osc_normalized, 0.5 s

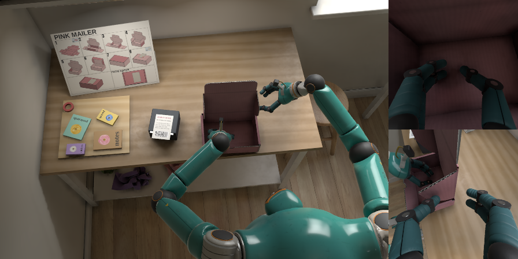R 607 -17 978, 22 64 -74, 95 -32 0, 50, tips 0 -34 146, 12 33 147, -12 32 147. L 547 161 825, 54 -10 -84, -21 -98 -2, 24, tips 0 21 145, 12 -20 147, -12 -20 147. Base. Camera -128 297 2286, 44 -2 -90, -9 -100 -3

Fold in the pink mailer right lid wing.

[0.037, 0.270, 0.006, 0.082, -0.017, 0.311, 1.00, 0.000, 0.224, -0.078, 0.000, -0.166, -0.046, 0.000, -0.172, -0.052, 0.000, 0.000, 0.000, 0.000, 0.000, 0.000, 0.52, 0.000, 0.000, 0.000, 0.000, 0.000, 0.000, 0.000, 0.000, 0.000, 0.000, 0.000, 0.000]
